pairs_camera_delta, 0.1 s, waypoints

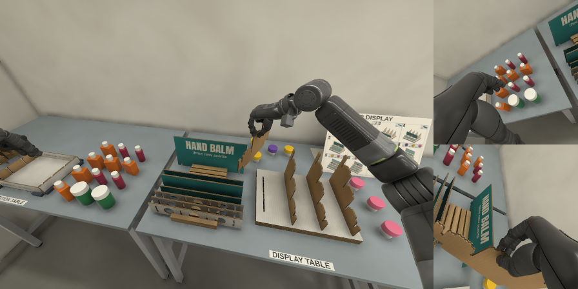R 145 -41 605, -2 63 77, -81 -46 36, 0, tips 16 37 125, 24 53 125, 7 53 125, -10 42 56, -22 42 51. L -450 56 370, 0 78 63, 6 63 -78, 96, tips 15 12 123, 21 -106 124, 4 -106 125, -13 -107 122, -28 -104 102. Base. Head -3 39. Camera 1490, 0 -78 -62

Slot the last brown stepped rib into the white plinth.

R: position x=+44 y=+105 z=+20 rotation rx=-0.6 ry=-13.8 rz=-10.1 grip=-1 thumb thumb_x=+1 thumb_y=+16 thumb_z=-6 index index_x=-1 index_y=-6 index_z=-2 middle middle_x=-1 middle_y=-7 middle_z=-3 ring ring_x=+0 ring_y=+0 ring_z=+0 little little_x=+1 little_y=-1 little_z=+1 | L: position x=+0 y=+0 z=+0 | base forward=+0 left=+1 turn_left=+0.0
